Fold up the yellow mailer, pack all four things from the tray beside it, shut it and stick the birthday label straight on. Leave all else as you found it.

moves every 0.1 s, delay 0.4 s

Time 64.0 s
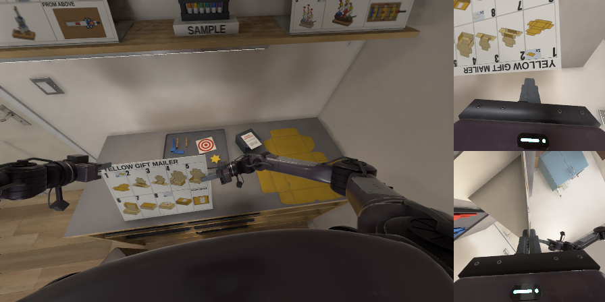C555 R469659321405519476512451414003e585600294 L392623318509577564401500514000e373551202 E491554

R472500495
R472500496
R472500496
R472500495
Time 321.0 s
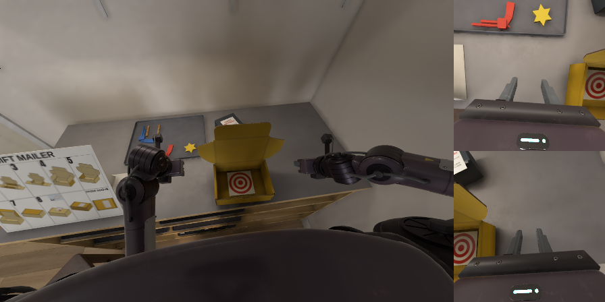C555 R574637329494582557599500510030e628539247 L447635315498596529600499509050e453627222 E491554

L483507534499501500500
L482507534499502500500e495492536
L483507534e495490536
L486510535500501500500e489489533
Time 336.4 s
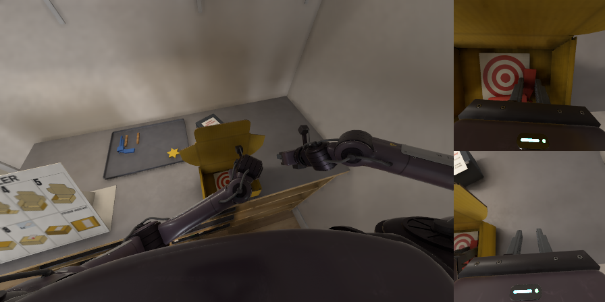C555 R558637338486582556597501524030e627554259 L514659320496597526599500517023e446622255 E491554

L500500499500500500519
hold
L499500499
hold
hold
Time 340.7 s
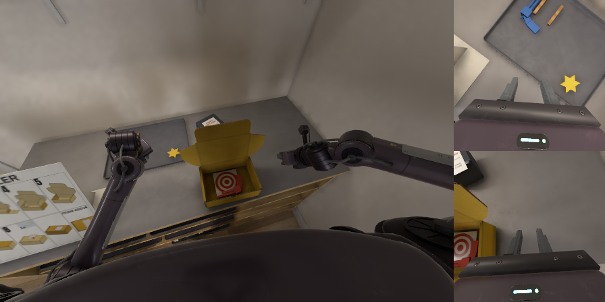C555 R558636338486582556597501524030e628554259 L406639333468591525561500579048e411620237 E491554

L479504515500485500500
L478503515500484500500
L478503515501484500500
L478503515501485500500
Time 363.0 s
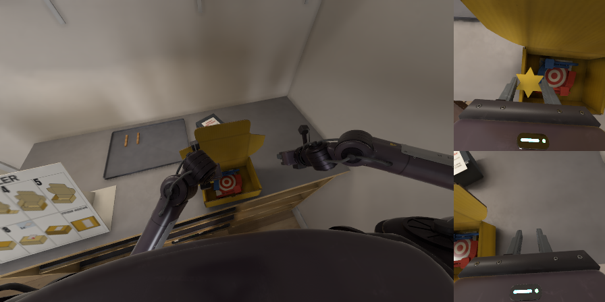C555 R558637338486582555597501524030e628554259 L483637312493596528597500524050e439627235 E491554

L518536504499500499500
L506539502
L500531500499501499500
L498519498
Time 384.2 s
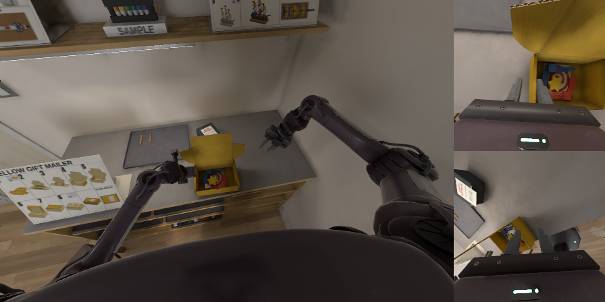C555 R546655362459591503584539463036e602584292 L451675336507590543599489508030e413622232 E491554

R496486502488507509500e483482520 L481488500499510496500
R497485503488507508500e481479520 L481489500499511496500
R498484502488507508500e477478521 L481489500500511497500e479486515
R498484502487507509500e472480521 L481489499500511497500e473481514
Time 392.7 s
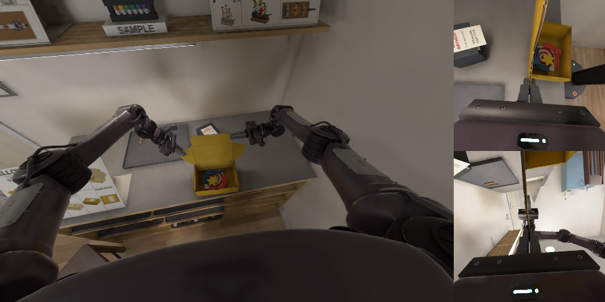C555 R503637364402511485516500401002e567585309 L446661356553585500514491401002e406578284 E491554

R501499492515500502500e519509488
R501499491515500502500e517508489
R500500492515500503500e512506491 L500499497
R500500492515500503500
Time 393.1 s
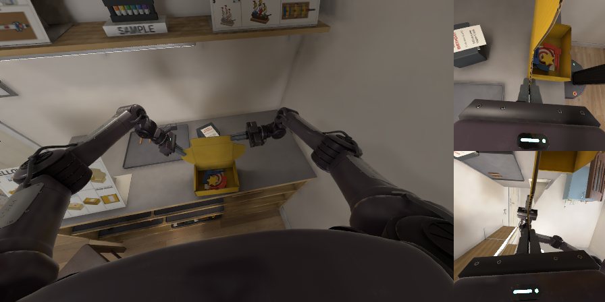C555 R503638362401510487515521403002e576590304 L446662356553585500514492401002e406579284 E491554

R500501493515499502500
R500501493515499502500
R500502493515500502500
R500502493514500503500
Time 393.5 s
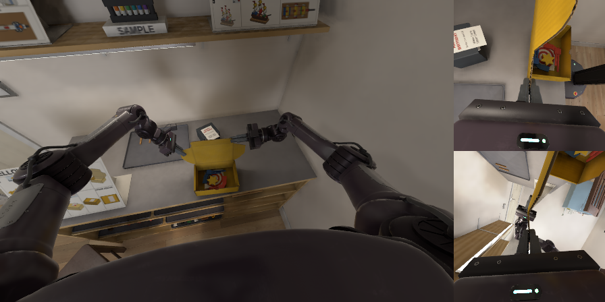C555 R503638360401510490513542410002e584594298 L446662356553585501514492401003e405579284 E491554

R501502493514500502500
R501502494515500502500
R500502495515499502500
R500502495514499502500
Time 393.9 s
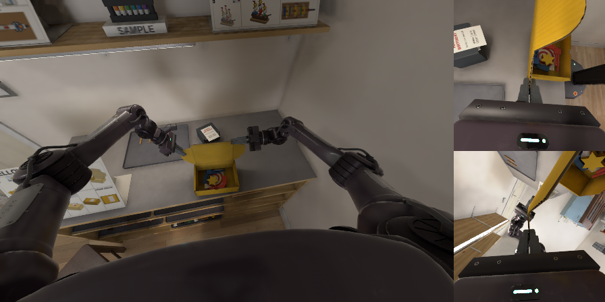C555 R503640358401508492512561422002e587596295 L446662356553585501514492401003e405579284 E491554

R500502495514500502500
R500503494515500502500
R500503495515500502500
R500503495515500502500
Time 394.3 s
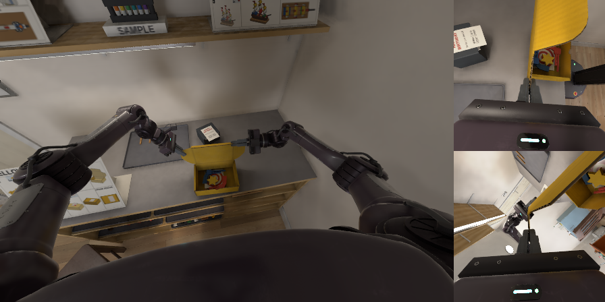C555 R503641357401507493510576436002e589596293 L446662356553585501514492401003e405579284 E491554

R500503495515499502500
R500503496514499502500
R500502497514500502500
R500503497515500502500
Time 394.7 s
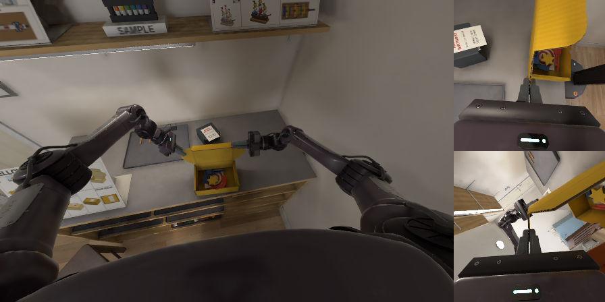C555 R504643355400505494507587452002e591597291 L446662356553585501514492401003e405579284 E491554

R500503498515500502500
R500503498515500502500
R500503498515500502500
R500503498515500503500
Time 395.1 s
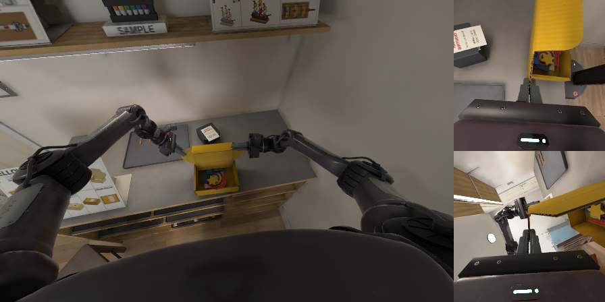C555 R504645354400504495505596471002e591597290 L446662356553585501514492401003e405579284 E491554

R500503498515500503500
R499503497515500502500
R500503498514500502500
R500503499514500502500
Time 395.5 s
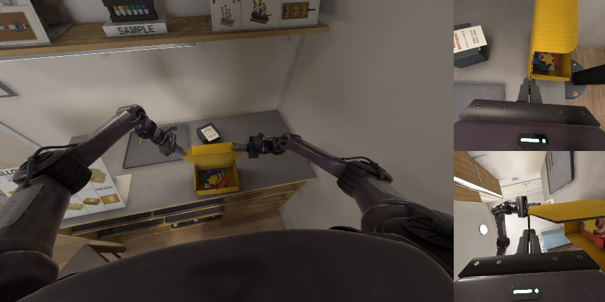C555 R504647354400501495502600493003e591598291 L446662356553585501515492401003e405579284 E491554

R500503500514500502500
R499503500514500502500
R499503499515500502500
R499503499515500502500
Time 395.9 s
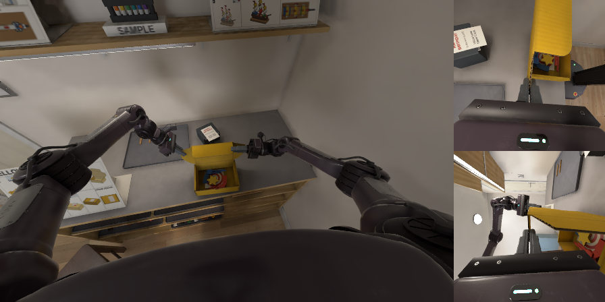C555 R504649354400499495498599516003e590598291 L446661356553584501514492401003e405579284 E491554

R500504500516500503500
R500504501518500503500
R499504501518500503500
R499503501517500503500
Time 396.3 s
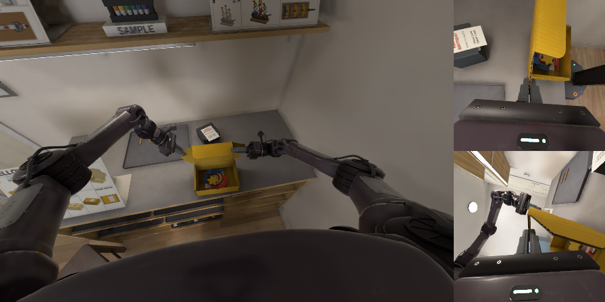C555 R504651355400497495495593537002e588598293 L446662356554584501514492401003e405579284 E491554

R499501500511500502500
hold
hold
hold
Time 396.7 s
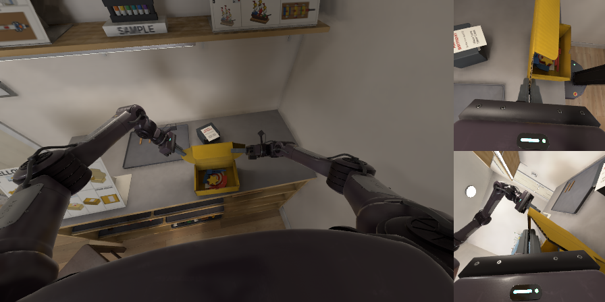C555 R504653356400494493492582557002e584599294 L446662356553585501514492401003e405579284 E491554

R500496497493500499500
R500494496486500498500
R500493495483500498500
R501493495482500498500
R501493496483500498500
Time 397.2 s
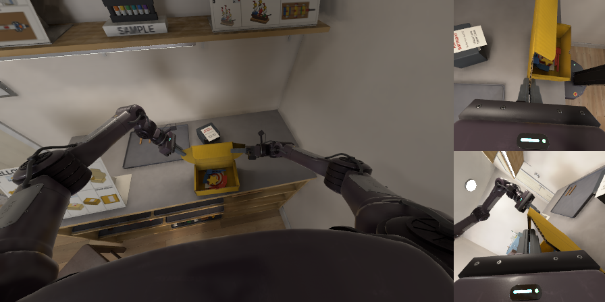C555 R503654356400494493491579560002e584599294 L446662356554584501515492401003e405579284 E491554

R500493496483500498528
R500493496483500498500
R500493497484500498500
R500493498484500498500
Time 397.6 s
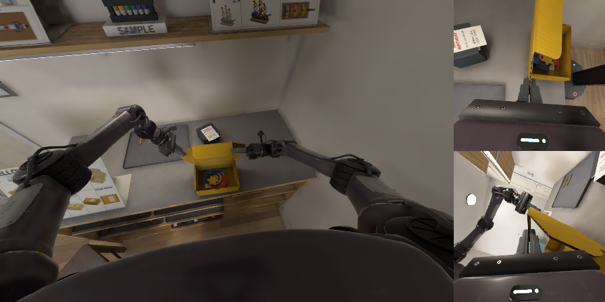C555 R504652355400496494494591540002e587598293 L446662356554584501515492401003e405579284 E491554

R500493498484500498500
R500494497484500497500
R500494498485500497507
R500494498487500498500e494501503
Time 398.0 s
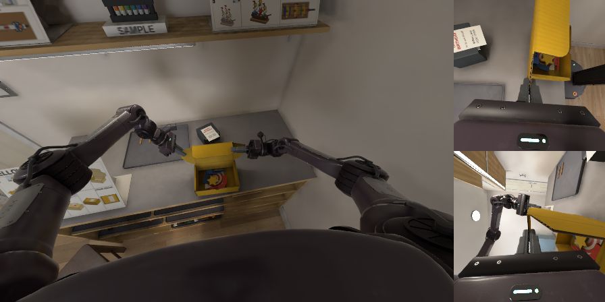C555 R504649354400499495498599512008e590597291 L446662356553585501515491401003e406579284 E491554

R500494499488500499500e493501504
R499495499488500499500e496500504
R502495499490500498500e498498504
R512495499493500499500e501495504
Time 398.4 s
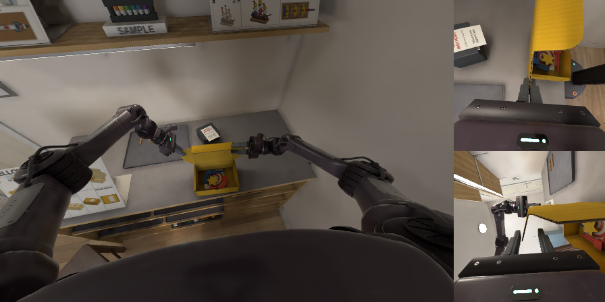C555 R504647354400502496502599490036e592597290 L446662356553585500514491401002e406579285 E491554

R523496500496500500500e505492504
R528497500498500500500
R526497500500499499500
R516498500505495498500
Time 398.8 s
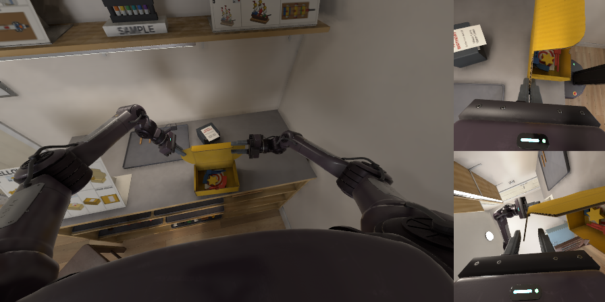C555 R505645354400503495505596471036e592597290 L446662356553585500515491401002e406579285 E491554

R507499501511492497500
R501498501515491496500
R501499500515491496500
R501499499515491496500
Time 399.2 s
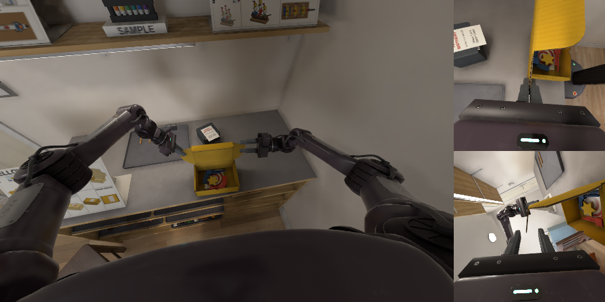C555 R515644355400504495505595469036e595594291 L446662356553585500515491401002e406579284 E491554

R502499500515491496500
R502499500514490496500
R502499500514491496500
R501499501515491496500
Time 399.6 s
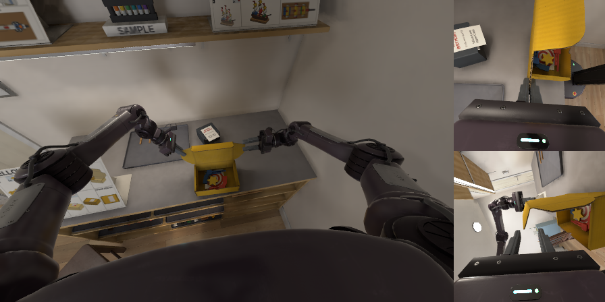C555 R518644356402512482514599492036e592584300 L446662356553585500514491401002e406579284 E491554

R502499500515491496500
R503499501514491496500
R503500501514491495500
R502499501515491495500
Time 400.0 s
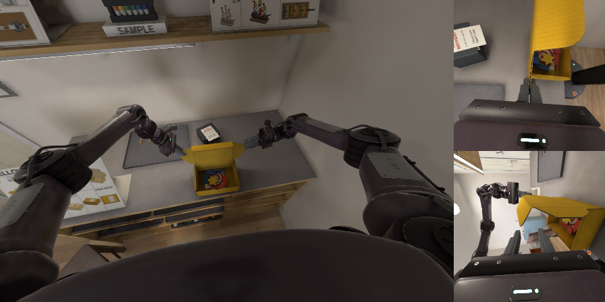C555 R519644357407523473519597516036e588577305 L446662356553585500514491401002e406579284 E491554

R502499502515491496500
R503500502514491496500
R503500502514491496500
R503500502515490496500
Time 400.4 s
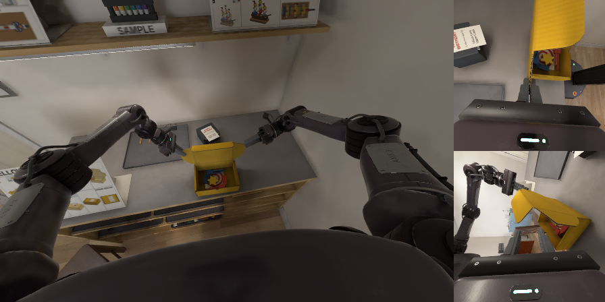C555 R520644358412534467521590537036e586572308 L446662356553585500514491401002e406579284 E491554

R503500502515490496500
R503500502515491496500
R503499502514491496500
R504499503514491496500
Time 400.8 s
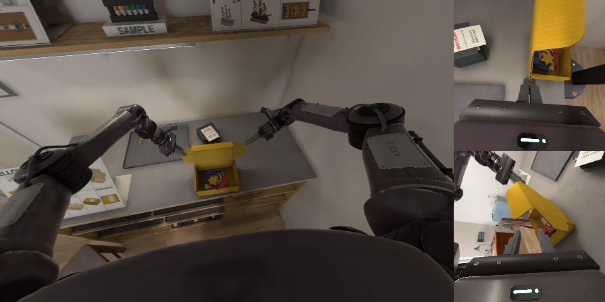C555 R521645360419547464519578559036e585566310 L446662356553585500514491401002e406579284 E491554

R503500503515491496500
R503500503515491496500
R503499503514491496500
R503499503514491496500
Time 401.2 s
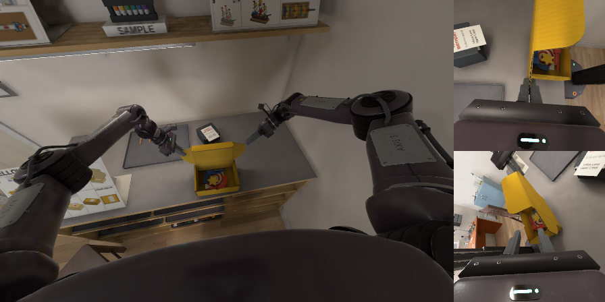C555 R523645362428559465513562578036e583559311 L446662356553585500514491401002e406579284 E491554

R503499503515491496500e497494501
R504499503515491496500e499496500
R504499503514491496500e499495500
R504499504514491495500e500496501
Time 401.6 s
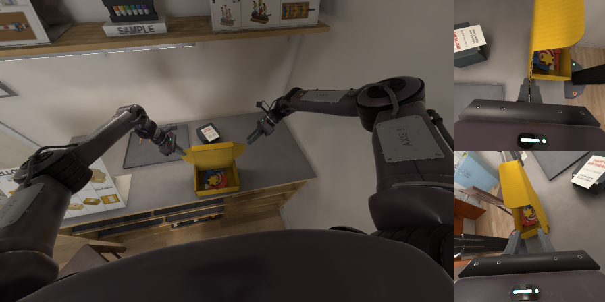C555 R524645364437572471503540592036e583551312 L446662356553585500515491401002e406579284 E491554

R502499504514492496500e500498499
R497506500509495498500e498506502
R493513497e493514504 Le506500503
R494511496e493512504
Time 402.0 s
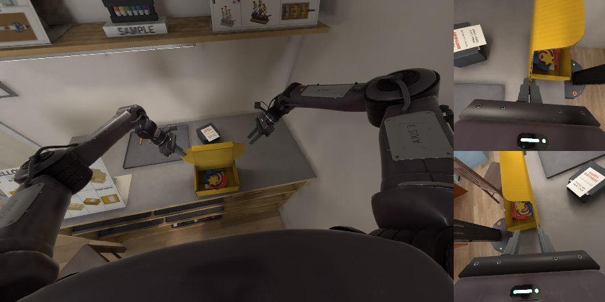C555 R526645366445581480491518598036e585547311 L446661356553585500515491401002e405579284 E491554

Re495507503
hold
hold
hold
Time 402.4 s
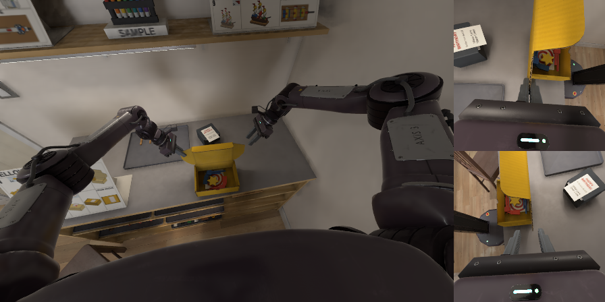C555 R525649367448584485485508599036e585551311 L446662356553585501515491401003e405579284 E491554

hold
R500499499
hold
R500500499
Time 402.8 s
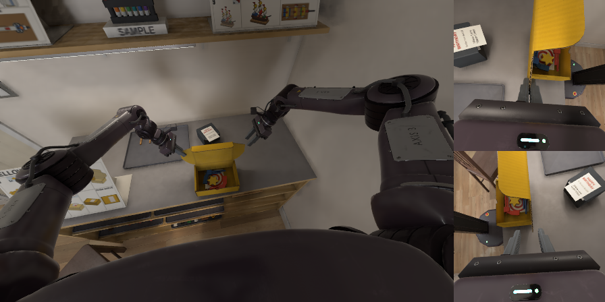C555 R524650367448584485485508599036e585551311 L446662356553585500515491401002e406579284 E491554

hold
hold
hold
R496505498500500500496
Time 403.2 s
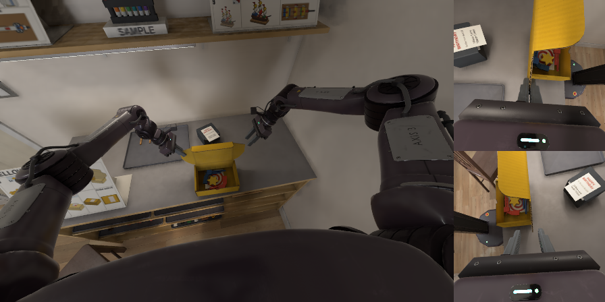C555 R524650367448584485485508599036e585551311 L446662356553585500515491401002e406579284 E491554

R492511498
R490514498
R490514498
R488518496
R488519495
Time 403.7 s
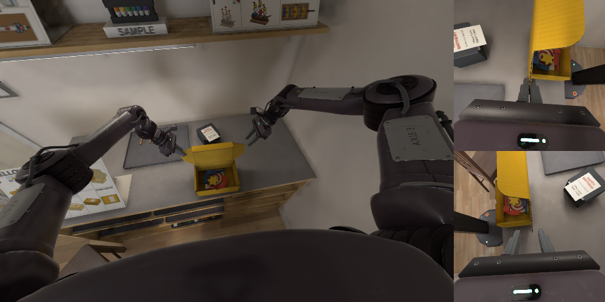C555 R523652367448584485485509599036e583553312 L446662356553585500515491401002e406579284 E491554

R492512495
R498503497500500500503
hold
hold
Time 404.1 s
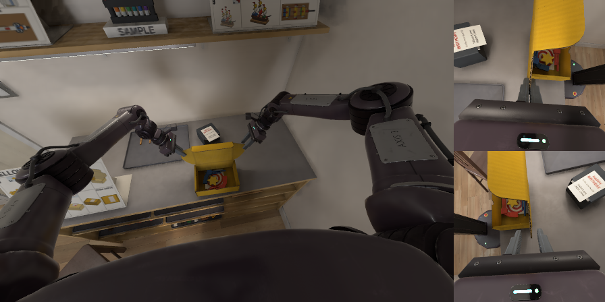C555 R519658366448584485485509599032e580557313 L446662356553585500515491401002e406579284 E491554

hold
R500499499500500500496
hold
hold
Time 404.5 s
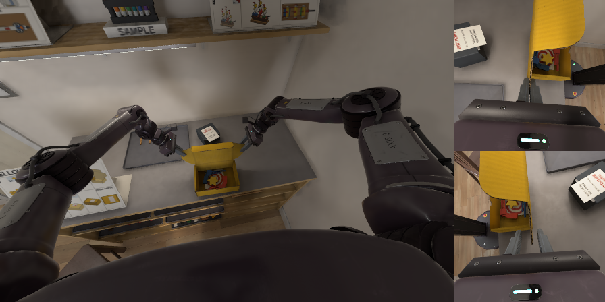C555 R517662365448584485485509598032e579559313 L446662356553585500515491401002e406579284 E491554

R500499498501500500506
hold
hold
R500499499500500500496
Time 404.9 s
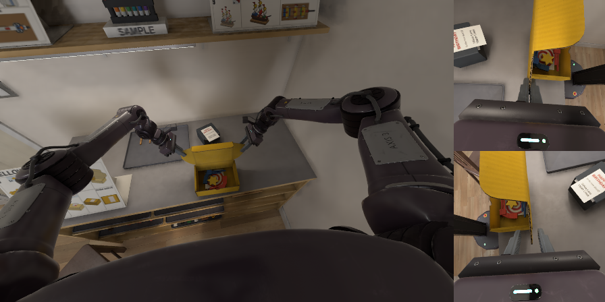C555 R517661366448584485485509598031e578559313 L446662356553585500515491401002e406579284 E491554

hold
R500499498500500500496
hold
R501499498500500500496
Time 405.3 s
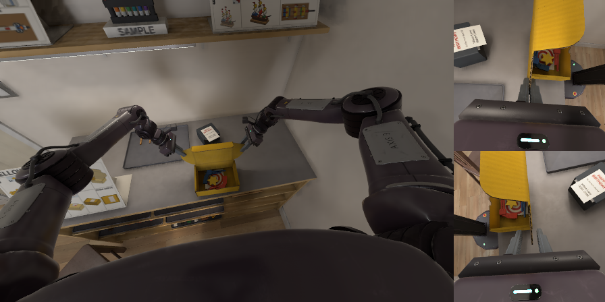C555 R517661366448584485485508599026e579559313 L446662356553585500515491401002e406579284 E491554

hold
R500499499500500500496
hold
R500499498500500500496
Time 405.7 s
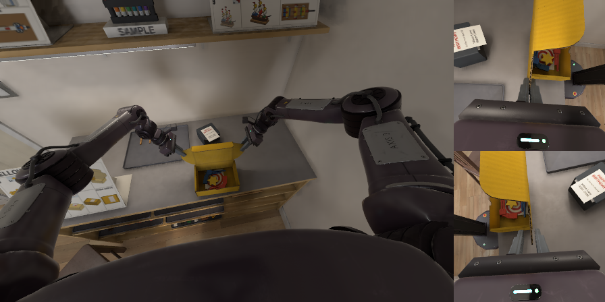C555 R517661366448584485485508599018e579559313 L446662356553585500515491401002e406579284 E491554

hold
R500499498500500500497
hold
R500499498500500500497
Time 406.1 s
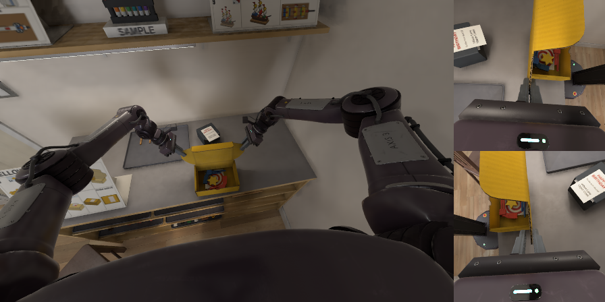C555 R517661366448584485485508598014e579559313 L446662356553585500515491401002e406579284 E491554

hold
hold
hold
hold
